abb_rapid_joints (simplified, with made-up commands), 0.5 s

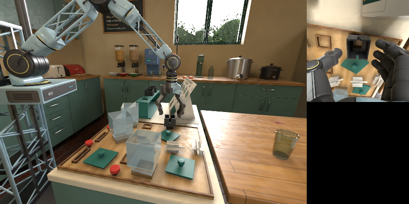R joints -3 46 -7 90 8 44 1, 804 -30 112, 1 0 -100, 99 -16 1, 81, tips 0 -53 175, 30 51 178, 0 51 178, -30 51 178. Torso joints 495. Base. Camera 651 -780 394, 7 96 -28, 100 -7 1
MoveAbsJ [-2.7,46.4,-7.4,89.6,7.8,44.1,1.5], v10, fine, tool0;
g_MoveTo 81.0;
Set_thumb [0.0,-52.9,175.4];
Set_index [30.3,51.4,178.0];
Set_middle [0.0,51.4,177.9];
Set_ring [-30.3,51.3,177.7];
Set_torso [495.0];
Set_base [0.0,0.0,0.0];

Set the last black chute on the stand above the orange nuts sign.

MoveAbsJ [-2.7,48.0,-7.3,89.8,8.0,42.2,1.8], v40, fine, tool0;
g_MoveTo 81.6;
Set_thumb [0.0,-53.3,175.4];
Set_index [30.3,51.8,178.0];
Set_middle [0.0,51.7,177.9];
Set_ring [-30.3,51.6,177.8];
